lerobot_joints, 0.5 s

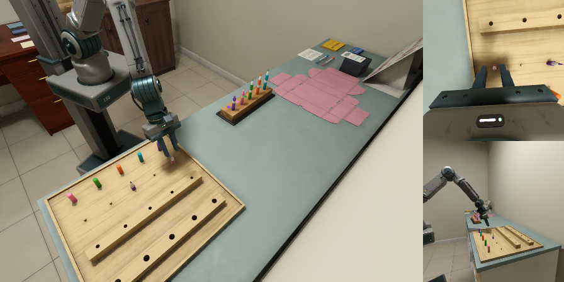R joints 3 39 -22 106 40 21 -34, 603 -193 79, 32 -11 -94, -34 -94 0, 28. Torso joints 517. Camera 942 -566 657, -30 61 -73, 89 46 2
{"j1.pos": 2.8, "j2.pos": 39.3, "j3.pos": -22.0, "j4.pos": 105.9, "j5.pos": 39.9, "j6.pos": 20.9, "j7.pos": -33.5, "grip.pos": 26, "t1.pos": 517.1}

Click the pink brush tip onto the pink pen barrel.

{"j1.pos": 5.7, "j2.pos": 41.8, "j3.pos": -18.5, "j4.pos": 105.9, "j5.pos": 41.5, "j6.pos": 17.6, "j7.pos": -35.7, "grip.pos": 26, "t1.pos": 517.1}
